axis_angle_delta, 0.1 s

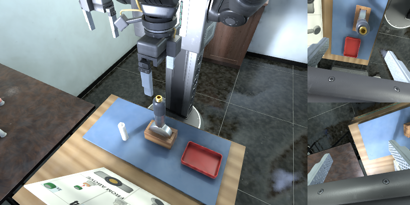R 370 -113 356, 0 0 -100, 0 100 0, 110. L 473 196 342, 0 0 -100, -100 -7 0, 110. Camera 761 380 623, -54 -40 -74, -55 83 -4

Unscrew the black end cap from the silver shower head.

right position: 0.0 0.0 0.0
left position: -0.7 -0.9 -0.9; rotation: 0.00 0.00 -1.00 28.5
